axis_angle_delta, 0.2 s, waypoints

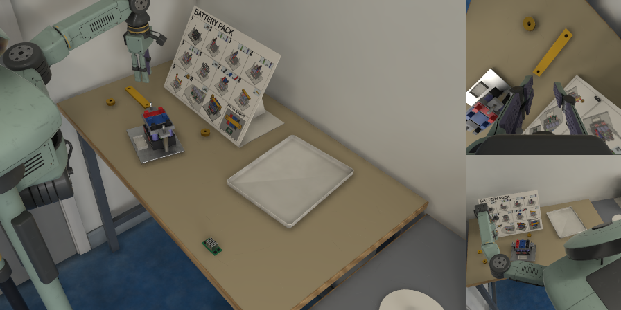R 782 262 124, 0 0 -100, 93 36 0, 38. Base. Camera -98 -732 925, 60 44 -67, 59 -81 0

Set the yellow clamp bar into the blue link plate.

position: -1.7 -0.7 -5.7; rotation: 0.00 0.01 -1.00 34.3
base: 0.0 0.0 0.0
